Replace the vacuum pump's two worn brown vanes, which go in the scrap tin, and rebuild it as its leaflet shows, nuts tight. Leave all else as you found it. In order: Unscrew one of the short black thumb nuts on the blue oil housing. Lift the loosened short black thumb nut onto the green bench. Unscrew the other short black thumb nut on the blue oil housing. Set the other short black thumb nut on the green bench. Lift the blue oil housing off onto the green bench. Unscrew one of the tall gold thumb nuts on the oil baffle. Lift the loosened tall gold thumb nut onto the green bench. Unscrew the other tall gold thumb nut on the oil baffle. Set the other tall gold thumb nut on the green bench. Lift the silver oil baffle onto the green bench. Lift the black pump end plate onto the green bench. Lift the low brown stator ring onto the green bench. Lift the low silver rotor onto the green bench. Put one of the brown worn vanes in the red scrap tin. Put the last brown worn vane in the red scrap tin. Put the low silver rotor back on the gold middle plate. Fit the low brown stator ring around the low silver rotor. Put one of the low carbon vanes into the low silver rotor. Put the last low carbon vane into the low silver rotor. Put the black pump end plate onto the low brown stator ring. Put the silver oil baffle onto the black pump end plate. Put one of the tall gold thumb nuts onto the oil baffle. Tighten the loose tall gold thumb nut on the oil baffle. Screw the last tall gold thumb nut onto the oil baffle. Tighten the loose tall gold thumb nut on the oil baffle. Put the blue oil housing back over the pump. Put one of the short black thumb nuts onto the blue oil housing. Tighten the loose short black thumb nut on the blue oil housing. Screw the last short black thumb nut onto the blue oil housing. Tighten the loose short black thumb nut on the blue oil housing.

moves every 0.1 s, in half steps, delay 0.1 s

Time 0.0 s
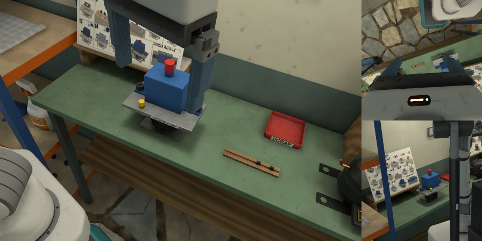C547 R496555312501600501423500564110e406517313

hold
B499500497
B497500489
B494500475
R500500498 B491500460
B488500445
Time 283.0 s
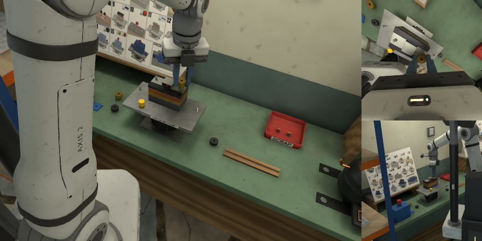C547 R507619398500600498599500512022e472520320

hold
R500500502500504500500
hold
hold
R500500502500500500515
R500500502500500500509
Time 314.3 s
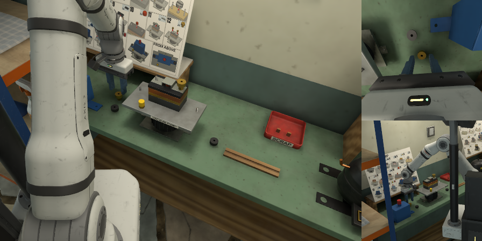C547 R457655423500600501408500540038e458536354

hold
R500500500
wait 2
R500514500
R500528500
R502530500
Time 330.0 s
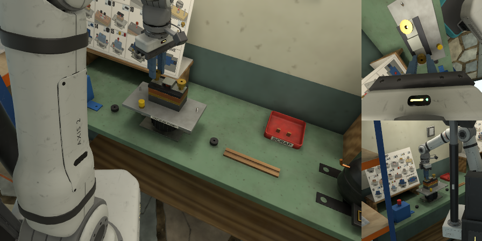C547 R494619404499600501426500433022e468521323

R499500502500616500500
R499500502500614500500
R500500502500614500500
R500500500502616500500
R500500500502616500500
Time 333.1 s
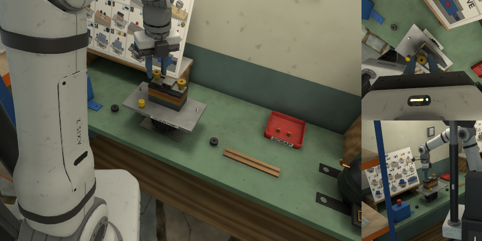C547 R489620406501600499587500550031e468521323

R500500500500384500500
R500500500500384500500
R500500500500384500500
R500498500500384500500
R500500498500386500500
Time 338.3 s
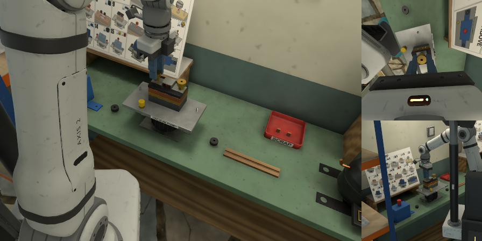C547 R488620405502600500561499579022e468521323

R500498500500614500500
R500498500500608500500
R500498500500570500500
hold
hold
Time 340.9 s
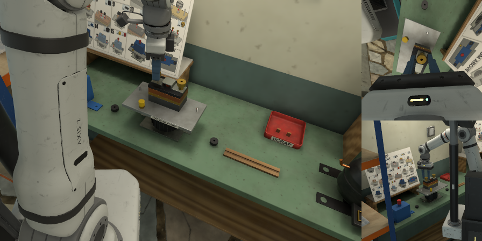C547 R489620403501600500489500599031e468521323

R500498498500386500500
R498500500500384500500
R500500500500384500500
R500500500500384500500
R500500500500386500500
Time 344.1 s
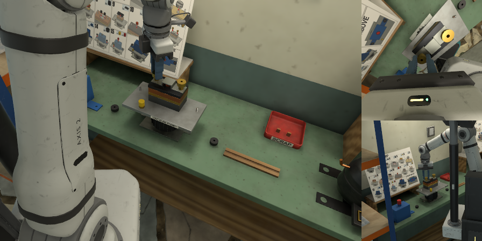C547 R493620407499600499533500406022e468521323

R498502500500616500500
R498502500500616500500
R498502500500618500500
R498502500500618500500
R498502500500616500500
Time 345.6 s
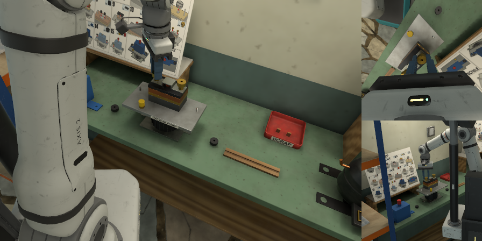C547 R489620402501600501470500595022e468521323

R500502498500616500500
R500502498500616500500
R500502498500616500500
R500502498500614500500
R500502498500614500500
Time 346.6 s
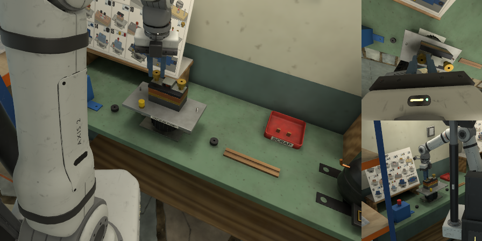C547 R489620407500600499600500499022e468521323

hold
R500500498500500500515
R500500498500500500509
hold
R500500500
R500500502500492500500
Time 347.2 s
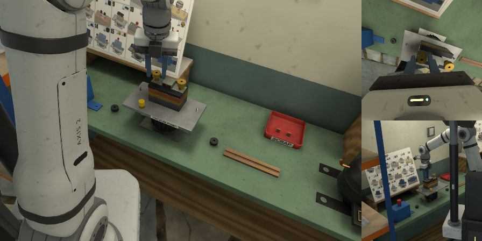C547 R489620407500600499600500498031e468521323

R500500500500452500500
R500500500500410500500
R500500500500390500500
R500500500500386500500
R500498500500384500500
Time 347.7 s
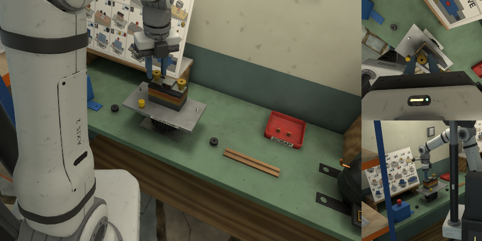C547 R489620406501600499587500550031e468521323

R500498500500384500500
R500500500500384500500
R500500500500384500500
R500500500500386500500
R500500500500386500500
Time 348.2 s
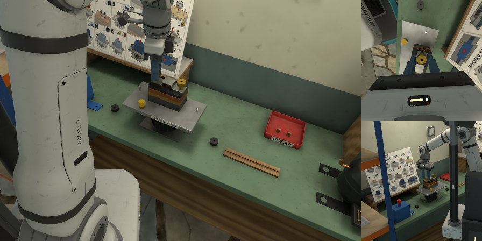C547 R489620403501600501499499600031e468521323

R502500500500384500500
R502500500500384500500
R500500500500386500500
R500500500500386500500
R500500500500384500500
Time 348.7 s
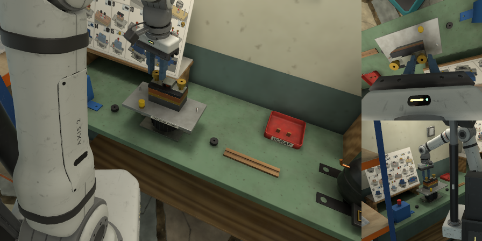C547 R492620402500600502413499549031e468521323

R500498500500384498500
R500498500500384498500
R498498500500384500500
R500500500500386500500
R500500500500386500500
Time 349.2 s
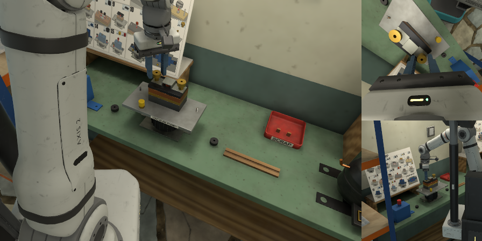C547 R494620404499600501415500447031e468521323

R500500500500384500500
R500500500500384500500
R500500500500386500500
R500500500500386500500
R500500500500384500500
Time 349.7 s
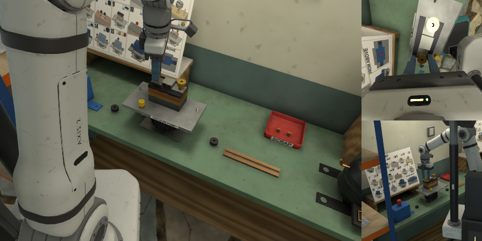C547 R493620406498600499503500400031e468521323

R500500500500392500481
R500500500500432500500
R500500500500474500500
hold
hold
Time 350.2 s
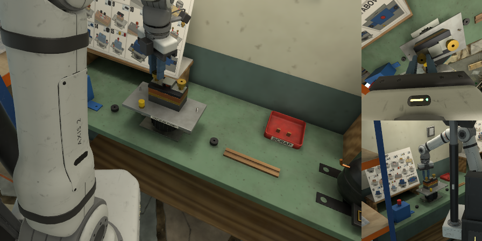C547 R492620407499600498569499428022e468521323

hold
R498500500500544500500
R498500500500588500500
R498500500500606500500
R498500500500608500500
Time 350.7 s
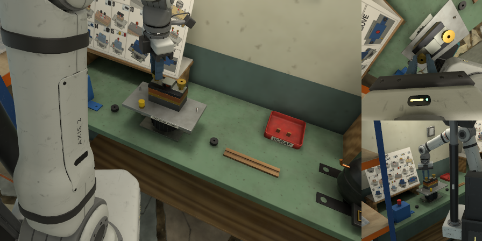C547 R493620407499600499536499407022e468521323

R499500502500608500500
R499500502500608500500
R499500502500608500500
R499500502500608500500
R499500502500608500500
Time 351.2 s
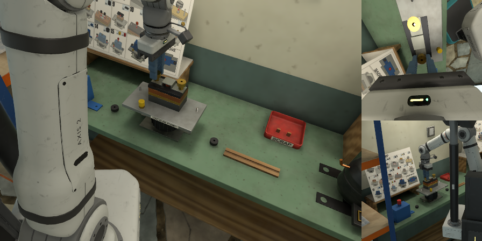C547 R494620405498600500442499418022e468521323

R499500502500608500500
R499500502500610500500
R499500502500610500500
R499500502500608500500
R500500502500608500500
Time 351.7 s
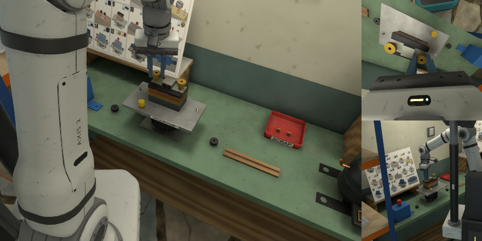C547 R493620402499600502400499503022e468521323

R500500502500608500500
R500500502500608500500
R501500504500608500500
R501500504500606500500
R500500502500592500500
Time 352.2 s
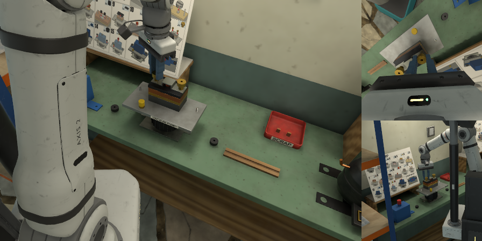C547 R490620402501600501447499585022e468521323

R500500502500578500500
R500500502500572500500
R502500501500570500500
R502500500500570500500
R502500500500566500500
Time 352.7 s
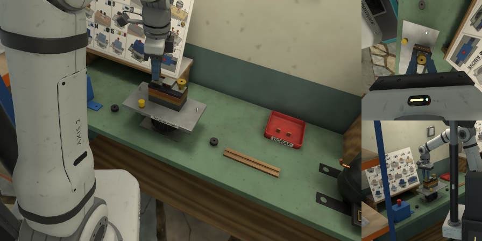C547 R489620403502600500513499599022e468521323

R502500500500542500500
R502500500500518500500
hold
hold
R502500500500502500514
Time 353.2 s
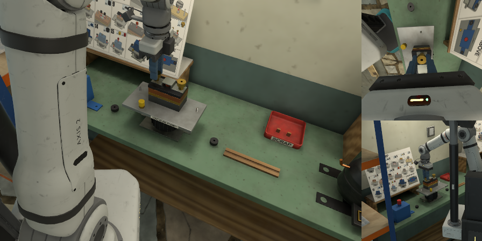C547 R488620404502600500537499593022e468521323

R502500500500502500512
hold
hold
hold
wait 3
R498482500
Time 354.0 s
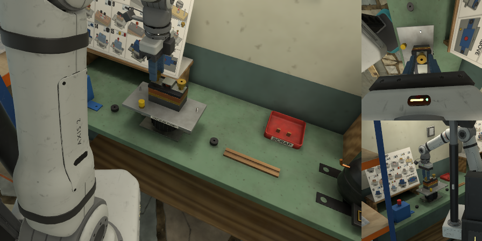C547 R489620404502600500537499593034e468521323

R496464499500496500506
R484452504500482500500
R469450510500464500512
R450460515500442500500
R434472517500424500510
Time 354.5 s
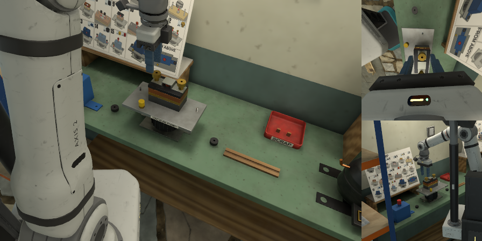C547 R485611405502600500525499597049e466520320

R422482520500410500500
R419490521500404500508
R416496519498400500500
R416498517498400500507
R415500522500400502500
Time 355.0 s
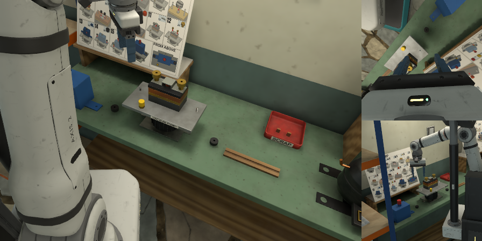C547 R467607408502600501447500585067e462520321

R415502524500400502507
R418506527500400500500
R420510527500400500508
R420514527500398502500
R420518525500398502505
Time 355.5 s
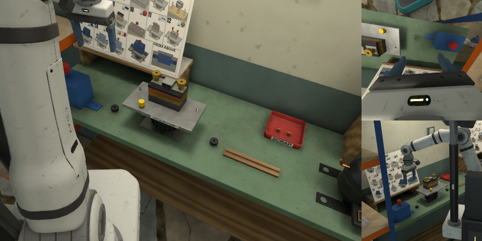C547 R447608415500600501400500508089e456522328

R417526523500400500500
R417530521500402500500
R421538520500408500500
R429544520500416502500
R448552515500438502500
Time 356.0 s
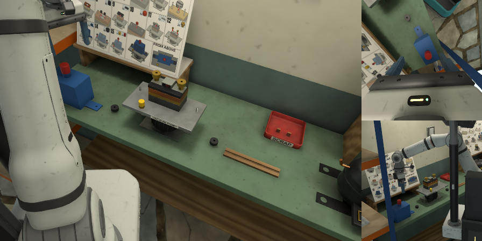C547 R427615423499600501432500427094e448527337

R469556508500462500500
R488546501500482500500
R498530499
R501514498
R502506500
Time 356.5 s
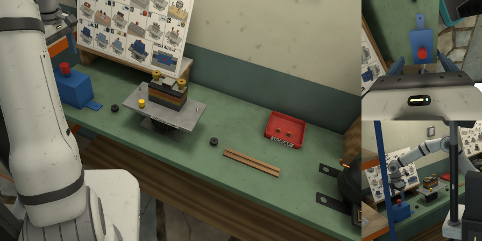C547 R419627426499600500460500408094e443531344

hold
hold
R500500498
hold
hold
hold
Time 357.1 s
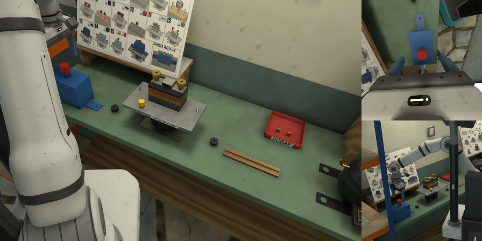C547 R419628425499600500460500409094e443531344

R501516498
R502536493
R502558493
R503568495
R501570498
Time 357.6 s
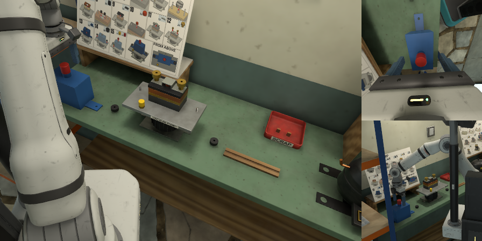C547 R419637424499600500460499409094e443532345

R502564500
R500544502
R500522502
R500508500
hold
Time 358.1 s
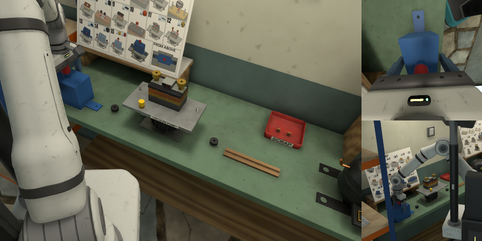C547 R420649425499600500460500409094e441536351

R500500500
R500498500500500500470
hold
R500500500
hold
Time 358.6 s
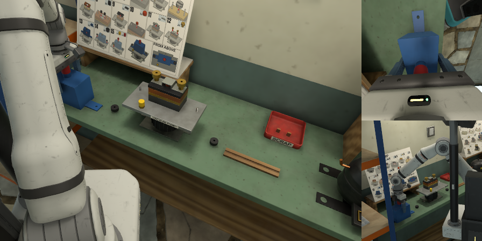C547 R420649424499600500460500409079e441536351

hold
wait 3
R500484500
R502464500
R507436496
R515414492
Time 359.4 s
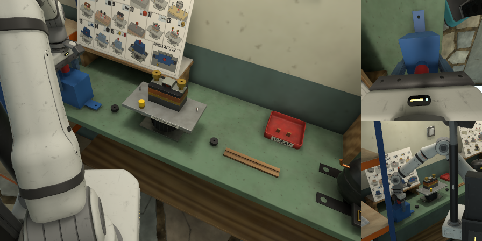C547 R420646424499600500460499409074e442535350

R530400488
R548394486
R567392481
R581396477
R591408475
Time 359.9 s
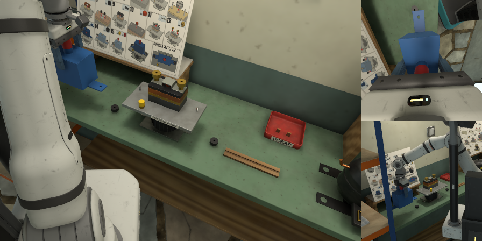C547 R430621421499600500460500409074e449526337

R596420473
R603430474
R607436475
R611442474
R610446472
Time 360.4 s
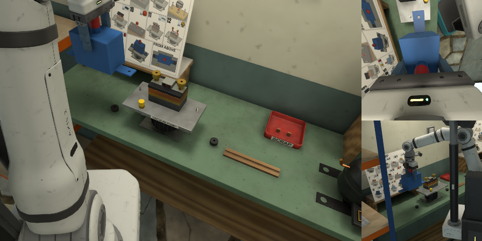C547 R455601414498600500460500409074e458520323

R611452467
R613460467
R618476468
R614488471
R601504474
